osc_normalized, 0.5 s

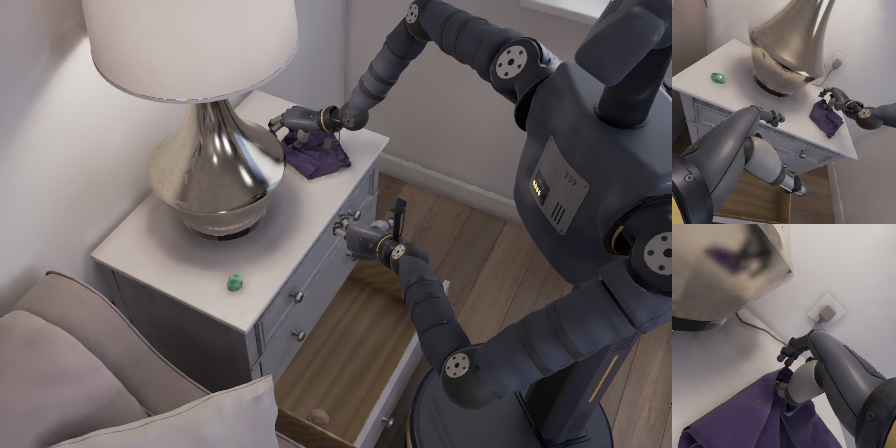R 431 -680 778, 39 -26 -88, 74 -48 47, 31, tips 15 24 124, 23 70 125, 6 70 125, -10 40 66, -21 39 59. L 331 -287 871, -42 -78 -47, -91 39 17, 96, tips 15 12 123, 24 -106 124, 6 -106 125, -10 -40 66, -21 -39 59. Camera 692 661 2007, -19 -63 -75, -96 28 1

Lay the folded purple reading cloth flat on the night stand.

[0.002, 0.001, 0.205, 0.000, 0.000, 0.000, 0.36, 0.000, 0.000, 0.000, 0.000, 0.000, 0.000, 0.000, 0.000, 0.000, 0.000, 0.000, 0.000, 0.000, 0.000, 0.000, 0.000, 0.000, 0.000, 0.000, 0.000, 0.000, -1.00, 0.000, 0.000, 0.000, 0.000, 0.000, 0.000, 0.000, 0.000, 0.000, 0.000, 0.000, 0.000, 0.000, 0.000, 0.000]
